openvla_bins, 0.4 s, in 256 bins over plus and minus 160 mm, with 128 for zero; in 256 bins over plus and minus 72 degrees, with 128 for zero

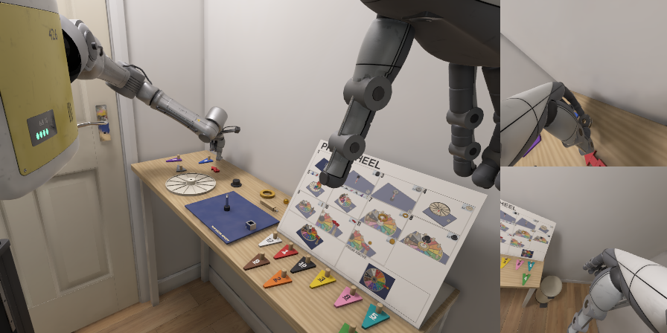R 119 -1 232, -5 93 38, 99 -1 17, 104, tips 9 -10 133, 25 112 135, 7 113 135, -11 113 131. L -139 -36 1354, -5 92 38, 12 38 -92, 14, tips 16 -30 122, 18 -71 123, 7 -48 68, -11 -47 60. Base. Camera 519, 5 -93 -38

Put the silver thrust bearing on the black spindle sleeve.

128 128 128 128 128 128 255 128 128 128 128 128 128 128 128 128 128 128 128 139 93 62 127 157 140 0 128 128 128 128 128 128 128 128 128 128 128 128 128 128 128
